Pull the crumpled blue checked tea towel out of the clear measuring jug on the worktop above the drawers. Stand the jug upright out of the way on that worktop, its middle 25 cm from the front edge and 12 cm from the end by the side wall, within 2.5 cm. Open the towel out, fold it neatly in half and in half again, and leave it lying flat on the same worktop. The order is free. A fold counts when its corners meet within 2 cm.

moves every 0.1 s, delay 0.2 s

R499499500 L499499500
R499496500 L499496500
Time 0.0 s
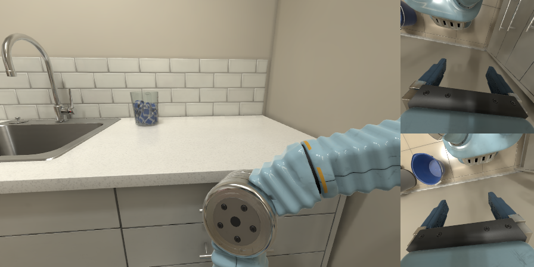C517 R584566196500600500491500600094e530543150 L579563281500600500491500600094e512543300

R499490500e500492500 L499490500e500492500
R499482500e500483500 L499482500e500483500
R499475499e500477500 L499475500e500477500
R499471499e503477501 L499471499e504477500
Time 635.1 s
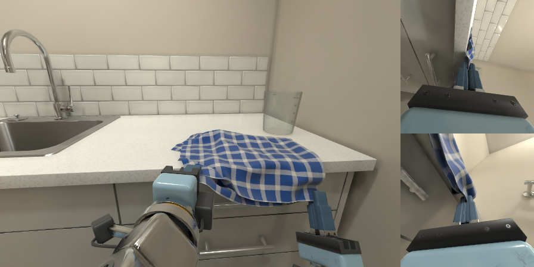C517 R560555326505425566527438427003e578572213 L494540321516507598501400507006e435594283

R501482493485505493500 L499497502497501500500
R502481493485504493500 L499496502497501501500
R502483494485504493500 L498496501497501501500
R502485495488503494500 L499497501
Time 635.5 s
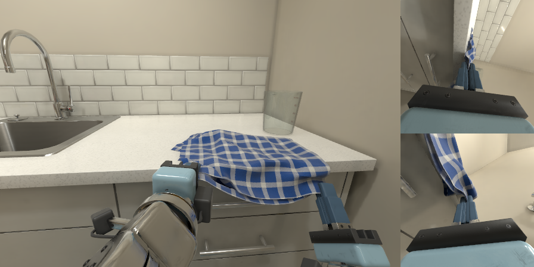C517 R561548324504440580515422440003e573560200 L494539322517511598501401511006e435592283

R501489495492502496500 L499497501499500500500
R501493497495501497500
hold
hold
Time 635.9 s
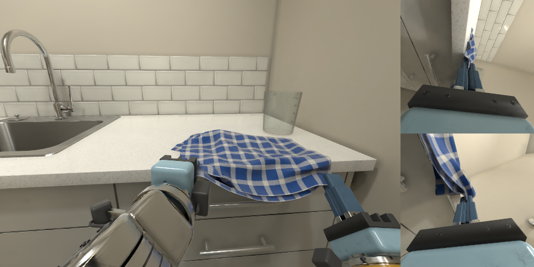C517 R562543322503452588507413452003e568554193 L493538323517514598502401513006e436591283

hold
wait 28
R500495499e500496500 L500495499e500496502
R500489499e500490500 L500489499e500489502
R500481499e500482500 L500481499e500482501
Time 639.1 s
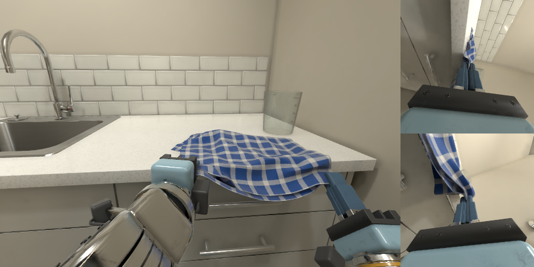C517 R562543322503453588506412453003e568554192 L493538323517514598502401513006e436591284

R500474499e499478500 L500474499e501476499
R500470499e498476499 L500470499e502473499
R499472499e499477499 L500473498e501475499
R499476499e500478500 L500476498e500478500
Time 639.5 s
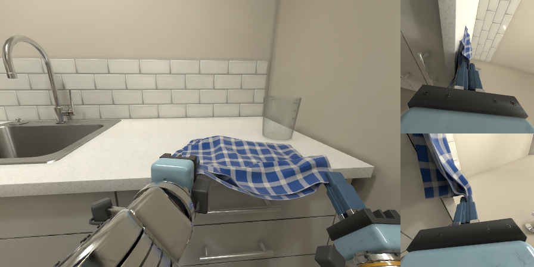C517 R562542322503453588506412453003e567553192 L493537323517514598502401513006e436589284

R500477499e500478500 L500476499e500478500
R500478499e500478500 L500477499e500479500
R500477499e500478500 L499478499e500479500
R500477499e500478500 L499478499e499479500
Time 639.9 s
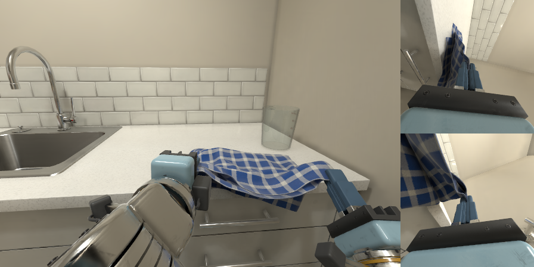C517 R562541322503453588506412453003e567552192 L493536323517514598502401513006e436589283

R500477499e500478500 L500477499e500478500
R500481499e501479501 L500480499e499480501
R500487499e502483501 L500487499e498486501
Re502492501
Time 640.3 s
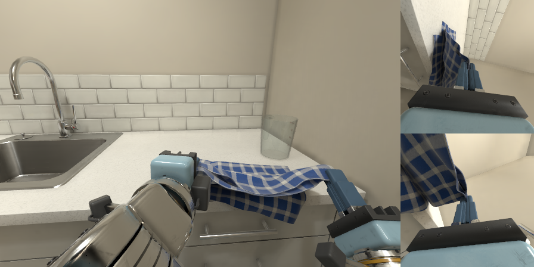C517 R562541322503453588506412453003e567553192 L493537323517514598502401513006e436589284

hold
hold
L500497498
R500498498
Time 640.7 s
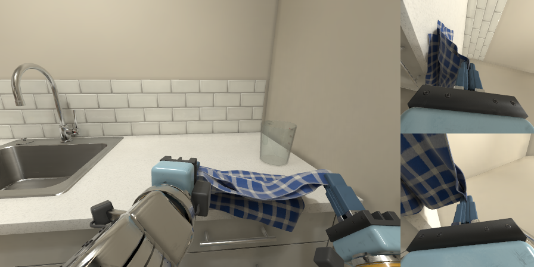C517 R562543322503453588506412453003e568554192 L493539323517514598502401513006e436592284

hold
hold
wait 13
Re493496501
Re484491501
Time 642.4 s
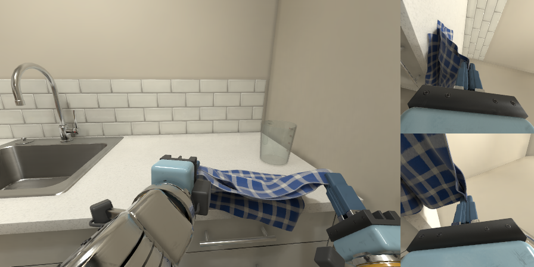C517 R562543322503453588506412453003e568554192 L493538323517514598502401513006e436591284

Re478488502
Re477488502
Re477490503
Re478491503
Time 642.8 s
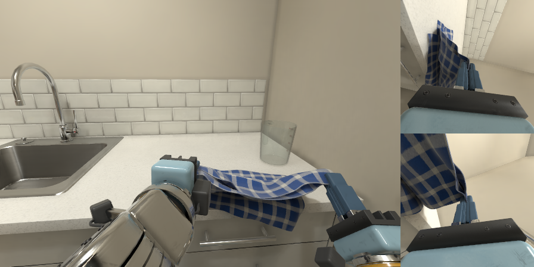C517 R562543322502453588506412453003e561550193 L493538323517514598502401513006e436591284

R499496499499500500500 L499496500
R499494499497498500500 L498494500500501500500
R498491499495495500500 L497491501
R496487499493493499500 L497487503501502500500
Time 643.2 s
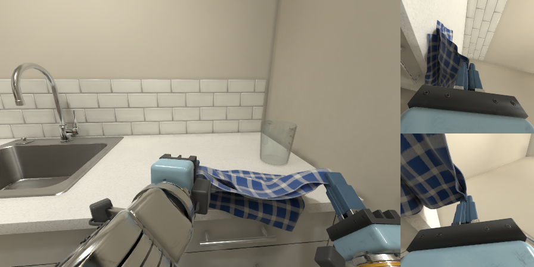C517 R561542322502454589506411454003e555548193 L493538323518514597502401513006e436591284

R494483499491490498500 L495483504502502500500
R493481500489489498500 L494480505502502499500
R493480499488488497500 L494479505502502499500
R493480499488488497500 L493479505502502500500
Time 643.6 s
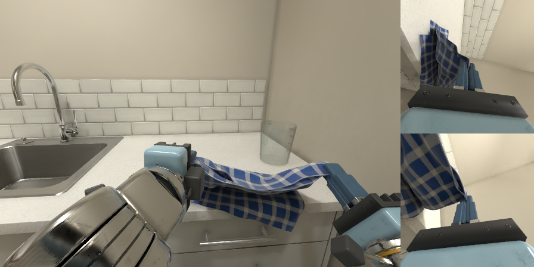C517 R559537322489465593510406466003e557547189 L491532325520512597502401512006e437590285

R495479498489489496500 L493478505503502500500
R496478498490491496500 L494477506503502500500
R496476497492494497500 L494476506503502499500
R493475498494496497500 L494474506503502499500
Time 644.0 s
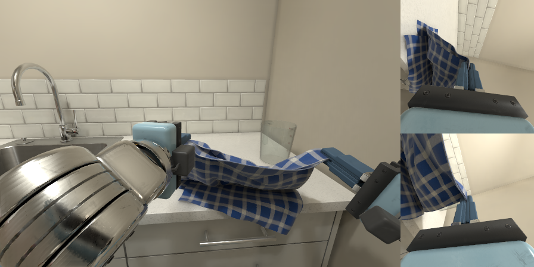C517 R557528322474480595509402482003e562550188 L488524327524510597502400509006e438587287

R493473497496499497500 L494473506503501499500e508488506
R493473496498501498500 L495472506503501499500
R494471495499503499500 L495471506503501499500
R494471496500504499500 L495470505504501499500
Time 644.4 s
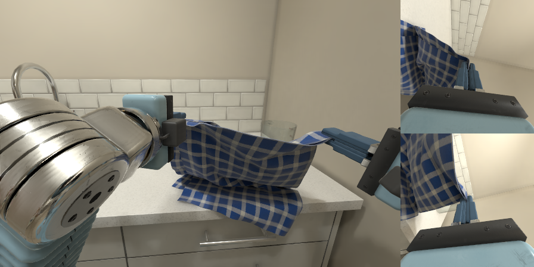C517 R554518321471487595505401489003e555547190 L486513330526506596501400506006e441582288

R495470496502505499500 L496471505504501499500
R496469495505507500500 L498469504505501499500
R498468494508509501500 L500469503505501499500
R500468495510510502500 L501468502506500498500
